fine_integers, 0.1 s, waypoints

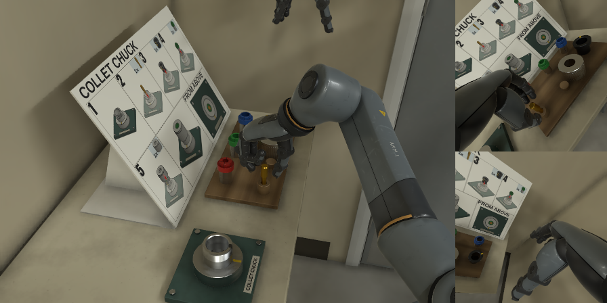R 606 -34 250, 0 0 -100, 100 0 0, 96, tips 17 -13 122, 29 106 124, 6 107 125, -18 107 121. L 524 256 77, 0 0 -100, -100 0 0, 31, tips 17 -23 124, 26 -71 125, 6 -70 125, -13 -40 67. Camera 212 841 588, 46 -67 -59, -83 -56 -1
60606,-3385,24982,-22211,-22214,6,9600,1682,-1267,12194,2905,10594,12350,560,10698,12462,-1797,10677,12109,52415,25644,7661,22214,-22206,-1,3073,1667,-2327,12382,2567,-7060,12476,560,-7039,12500,-1312,-4046,6690

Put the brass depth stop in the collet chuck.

60579,-3397,24990,-22209,-22214,10,9600,1682,-1267,12194,2905,10594,12350,560,10698,12462,-1797,10677,12109,52421,25644,7670,22212,-22216,6,779,1677,-3443,12382,2408,-5837,12480,560,-5685,12504,-1314,-4050,6717
